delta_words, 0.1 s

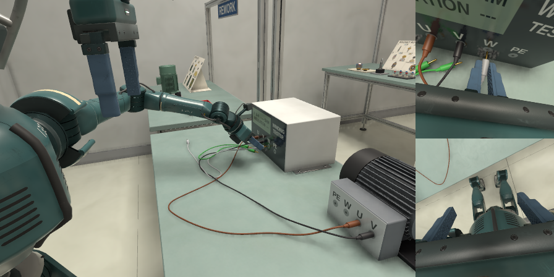R -125 77 370, 0 100 0, 3 0 -100, 110. L 166 409 907, 68 71 17, 24 1 -97, 12. Base. Camera 469, -2 38 93, 100 6 0

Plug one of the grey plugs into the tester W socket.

R right 0 L right 5 away 1 tipaway 0 close 12 B500500500
